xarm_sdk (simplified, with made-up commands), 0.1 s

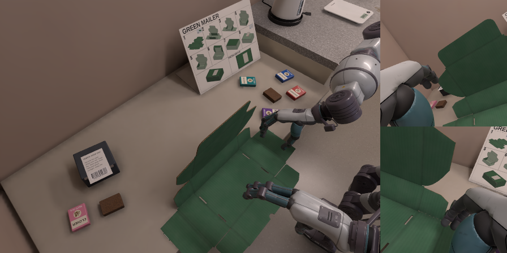R 466 304 852, 2 34 -94, 100 7 4, 69, tips 22 18 154, 30 105 155, 6 110 155. L 327 610 1006, 46 13 -88, -85 -24 -48, 119, tips 21 28 144, 29 -147 142, 6 -148 143. Base. Camera 352 897 1628, 40 -43 -81, -72 -69 0
right.set_servo_cartesian([465.6, 303.7, 852.0, 177.4, -20.0, 94.7])
right.set_gripper_position(493)
right.move_thumb(21.7, 17.7, 154.0)
right.move_index(29.7, 104.6, 155.2)
right.move_middle(6.1, 109.5, 154.5)
left.set_servo_cartesian([327.3, 609.8, 1006.3, -151.5, 0.1, -74.4])
left.set_gripper_position(850)
left.move_thumb(21.5, 27.5, 143.6)
left.move_index(29.4, -147.5, 142.2)
left.move_middle(6.0, -147.8, 143.4)
base.move(0.0, 0.0, 0.0)

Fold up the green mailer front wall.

right.set_servo_cartesian([466.4, 314.3, 856.1, 177.8, -17.1, 103.4])
right.set_gripper_position(657)
right.move_thumb(20.9, 1.6, 153.1)
right.move_index(29.7, 114.6, 154.1)
right.move_middle(6.1, 114.1, 154.5)
left.set_servo_cartesian([315.5, 592.5, 984.3, -152.3, -0.2, -77.8])
left.move_thumb(21.4, 25.3, 145.0)
left.move_index(29.4, -135.9, 149.6)
left.move_middle(6.0, -136.8, 150.8)
